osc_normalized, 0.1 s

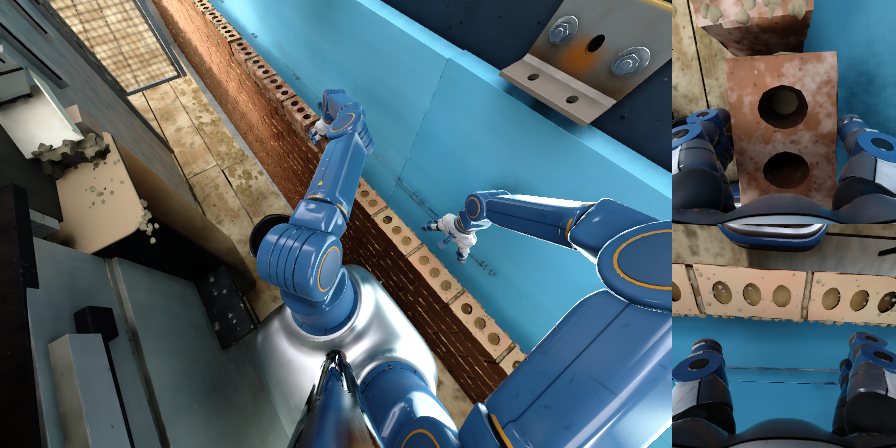R 444 61 657, 0 0 -100, 0 100 0, 115, tips 0 -72 116, 15 70 117, -15 70 117. L 427 716 596, 2 35 -94, 100 -5 0, 98, tips 0 61 116, 15 -59 118, -15 -60 117. Camera 16 50 1317, 25 35 -90, 82 -57 0

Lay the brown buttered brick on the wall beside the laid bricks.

[0.000, 0.000, 0.000, 0.000, 0.000, 0.000, -1.00, 0.000, 0.000, 0.000, 0.000, 0.000, 0.000, 0.000, 0.000, 0.000, 0.000, 0.000, 0.000, 0.000, 0.000, 0.000, -0.25, 0.000, -0.015, 0.001, 0.000, 0.017, 0.000, 0.000, 0.017, 0.000]
